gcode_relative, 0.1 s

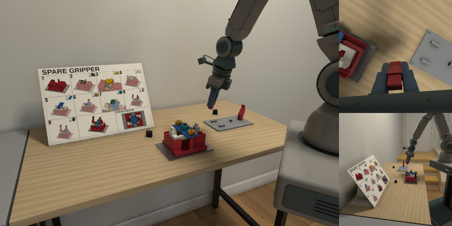R 448 -165 142, 25 -11 -96, -4 -99 10, 19. Base. Camera 172 670 415, 46 -82 -34, -87 -49 1

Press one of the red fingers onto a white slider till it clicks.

G91 G1 X1.7 Y12.2 Z0.3 A0.1 B2.9 C7.2 S0.0
